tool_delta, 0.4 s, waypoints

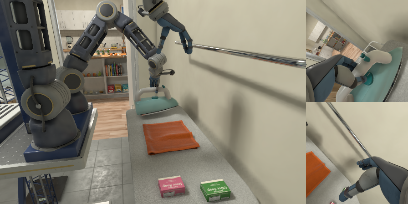R 68 59 629, 0 100 0, 98 0 18, 81, tips 13 -10 103, 18 89 104, 3 90 105, -11 90 102. L 14 320 1015, 0 100 0, 16 0 -99, 17, tips 14 -23 104, 17 -54 105, 3 -53 105, -10 -54 102. Camera 1355, 0 36 93, 100 1 0

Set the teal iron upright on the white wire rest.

R500500500500500500500 L496341500500500500485t500473489i499515494m501508496r500505498
